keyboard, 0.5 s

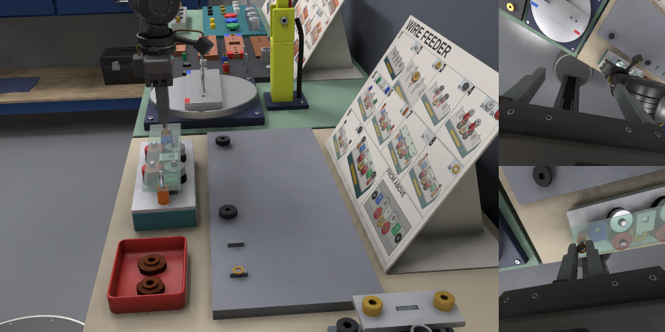R -167 395 961, 0 100 0, 10 0 -99, 14. L -175 57 1118, 0 100 0, 38 0 -93, 110. Camera 504, -1 47 88, 100 2 0

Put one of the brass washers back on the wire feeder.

R> f6 x3
